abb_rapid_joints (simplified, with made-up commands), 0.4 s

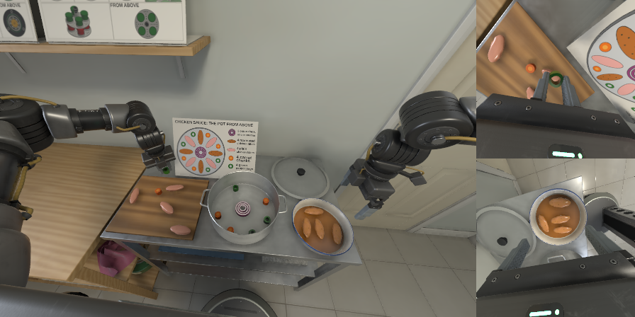R joints 119 47 -118 124 -74 12 -105, 439 -320 226, 0 0 -100, -100 2 0, 110. L joints 100 43 -115 95 -71 -6 -4, 571 378 135, 16 12 -98, 57 -82 0, 25. Torso joints 803. Base. Camera 132 8 662, 71 7 -70, 10 -99 0
T_ROB_R: MoveAbsJ [118.6,46.9,-118.5,124.5,-73.6,11.8,-104.6], v10, fine, tool0;
T_ROB_R: g_MoveTo 110.0;
T_ROB_L: MoveAbsJ [99.9,43.3,-114.6,95.3,-71.0,-6.0,-3.8], v10, fine, tool0;
T_ROB_L: g_MoveTo 25.4;
Set_torso [802.8];
Set_base [0.0,0.0,0.0];

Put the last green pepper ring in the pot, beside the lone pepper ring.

T_ROB_R: MoveAbsJ [118.4,46.9,-118.6,124.4,-73.5,11.6,-104.7], v10, fine, tool0;
T_ROB_L: MoveAbsJ [109.6,31.3,-120.0,102.7,-72.1,1.7,22.9], v300, fine, tool0;
T_ROB_L: g_MoveTo 19.5;
Set_torso [804.2];
